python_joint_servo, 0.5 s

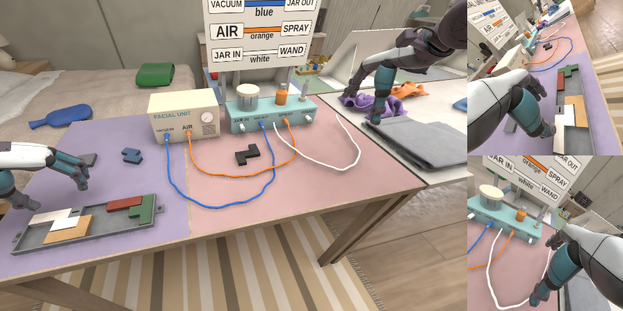R joints 141 93 -88 124 -109 78 -133, 610 -501 984, 2 -1 -100, 97 -26 2, 119, tips 21 -14 152, 30 128 154, 5 130 155. L joints 148 77 -114 118 114 -53 -34, 617 296 875, 0 -2 -100, -39 92 -1, 71, tips 21 -12 153, 30 -104 154, 6 -104 155. Torso joints 280. Camera 257 -23 1233, 70 -21 -69, -29 -96 0
right.servo_j([2.459, 1.622, -1.537, 2.172, -1.900, 1.354, -2.321])
right.gripper.move(0.119)
right.move_thumb(0.021, -0.014, 0.152)
right.move_index(0.030, 0.128, 0.154)
right.move_middle(0.005, 0.130, 0.155)
left.servo_j([2.586, 1.348, -1.982, 2.068, 1.988, -0.930, -0.600])
left.gripper.move(0.071)
left.move_thumb(0.021, -0.012, 0.153)
left.move_index(0.030, -0.104, 0.154)
left.move_middle(0.006, -0.104, 0.155)
torso.move(0.280)

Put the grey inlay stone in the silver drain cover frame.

right.move_thumb(0.021, -0.013, 0.152)
right.move_index(0.030, 0.129, 0.154)
left.servo_j([2.596, 1.305, -1.986, 2.042, 1.722, -0.832, -0.124])
left.move_index(0.030, -0.105, 0.155)
